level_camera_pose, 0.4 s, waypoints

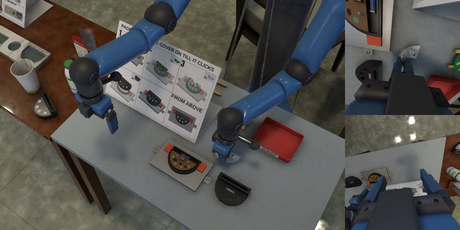R -246 955 635, 0 100 0, -82 0 57, 94. L 142 1164 620, 0 100 0, 57 0 82, 11. Camera 1995, -2 83 56, 100 3 0
R439739409500600500418500557094 L535791405500600500557500582011

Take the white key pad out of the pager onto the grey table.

L536794405500600500557500582026
